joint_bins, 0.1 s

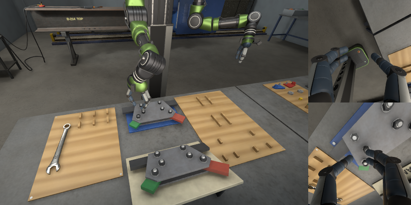R joints 2 23 59 -31 -104 -56, 558 -288 85, 2 2 -100, 61 79 3, 29, tips 0 -24 146, 12 22 146, -12 22 147. L joints 52 -6 108 40 -98 101, 349 452 164, -1 0 -100, 83 -56 0, 55, tips 0 37 146, 12 -35 146, -12 -36 146. Torso joints 843. Base. Camera 1085 -386 537, -73 25 -63, 29 96 4

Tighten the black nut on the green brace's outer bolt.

128 123 136 124 143 106 59 128 128 128 128 128 128 128 128 128 128 128 128 128 128 128 112 128 128 128 128 128 128 128 128 128 128 128 128 128
